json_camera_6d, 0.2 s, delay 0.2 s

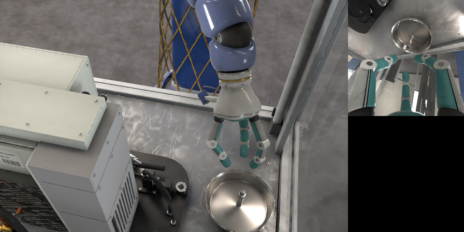R 134 83 715, 13 94 30, 98 -18 13, 44, tips 0 -30 147, 26 15 146, -26 15 147. Camera 770, -1 -61 -79
{"arm": {"position": [0.134, 0.083, 0.715], "rotation": [-0.178, -0.278, 0.944, 0.975, -0.176, 0.132], "gripper": 0.044, "thumb": [0.000, -0.030, 0.147], "index": [0.026, 0.015, 0.146], "middle": [-0.026, 0.015, 0.147]}}

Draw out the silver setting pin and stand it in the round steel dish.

{"arm": {"position": [0.132, 0.070, 0.708], "rotation": [-0.178, -0.281, 0.943, 0.975, -0.181, 0.130], "gripper": 0.044, "thumb": [0.000, -0.030, 0.147], "index": [0.026, 0.015, 0.146], "middle": [-0.026, 0.014, 0.147]}}
